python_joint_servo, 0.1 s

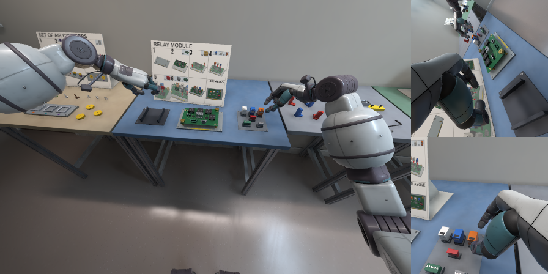R joints 57 39 -8 106 55 -75 40, 783 -285 76, 7 54 -84, 99 -13 0, 20, tips 21 29 153, 23 86 154, 9 54 93. L joints 104 65 -70 101 108 -52 -74, 780 285 135, 49 -6 -87, 2 100 -6, 17, tips 25 -32 133, 25 -85 135, 9 -54 92. Torso joints 388. Base. Camera 228 3 494, 64 2 -77, 4 -100 0
right.servo_j([1.000, 0.684, -0.140, 1.855, 0.953, -1.317, 0.695])
right.gripper.move(0.020)
right.move_thumb(0.021, 0.029, 0.153)
right.move_index(0.023, 0.086, 0.154)
right.move_middle(0.009, 0.054, 0.093)
left.servo_j([1.808, 1.135, -1.222, 1.755, 1.889, -0.910, -1.286])
left.gripper.move(0.017)
left.move_thumb(0.025, -0.032, 0.133)
left.move_index(0.025, -0.085, 0.135)
left.move_middle(0.009, -0.054, 0.092)
torso.move(0.388)
base.move(0.000, 0.000, 0.000)

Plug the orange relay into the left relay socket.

right.servo_j([0.986, 0.666, -0.159, 1.855, 0.912, -1.297, 0.705])
right.gripper.move(0.021)
right.move_thumb(0.022, 0.028, 0.153)
left.move_middle(0.009, -0.054, 0.093)
